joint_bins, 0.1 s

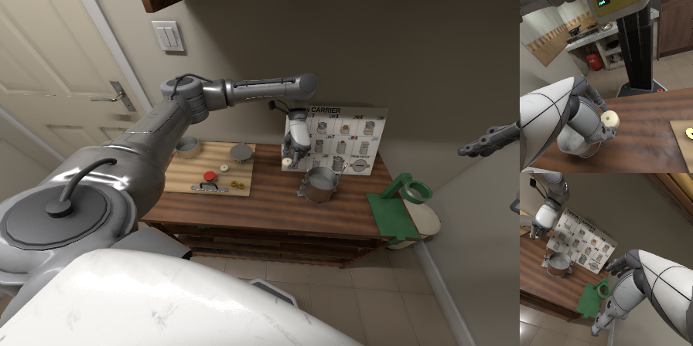R joints 59 82 -20 126 -92 89 -137, 464 -252 422, 0 0 -100, 97 25 0, 104, tips 9 -10 133, 25 112 135, 7 113 135, -11 113 131. L joints 73 43 -65 89 121 -93 -71, 564 125 187, -15 15 -98, 71 70 0, 20, tips 14 -25 134, 16 -74 135, 7 -49 68, -11 -47 60. Torso joints 726. Base. Head 25 51. Camera 125 32 659, 57 27 -78, 43 -90 0

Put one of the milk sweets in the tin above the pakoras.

128 128 128 128 128 128 128 255 128 128 128 128 128 128 128 128 128 128 128 128 136 115 125 114 130 125 124 12 128 128 128 128 128 128 128 128 128 128 128 128 128 128 128 128 128 128
